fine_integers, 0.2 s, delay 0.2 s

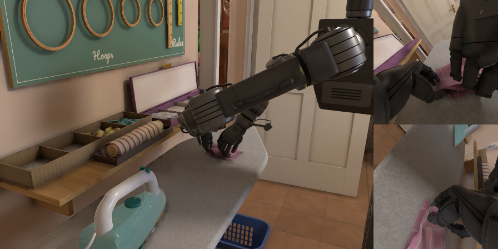R 409 -19 908, 28 -31 -91, 37 91 -20, 19, tips 12 24 104, 17 55 106, 3 55 105, -11 55 102, -23 57 92. L 499 -24 907, -11 -24 -96, -27 94 -21, 19, tips 12 -23 104, 18 -56 105, 3 -55 105, -11 -56 102, -23 -57 92. Base. Camera -9 1013 1366, 48 -82 -30, -86 -50 0
40882,-1891,90772,4805,27318,-3754,1868,1239,2377,10438,1733,5494,10556,326,5516,10487,-1061,5541,10238,-2300,5708,9160,49900,-2368,90718,3939,-29572,3432,1948,1221,-2331,10384,1803,-5557,10492,301,-5521,10507,-1060,-5571,10227,-2268,-5737,9196,0,0,0

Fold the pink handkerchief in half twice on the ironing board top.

40491,-280,90987,4882,27355,-3623,2202,1239,2229,10438,1733,5638,10555,325,5705,10487,-1061,5691,10238,-2300,5858,9160,50203,-334,91008,4087,-29581,3357,2393,1226,-2158,10383,1802,-5675,10492,301,-5739,10507,-1061,-5827,10228,-2267,-5895,9196,-12,24,2
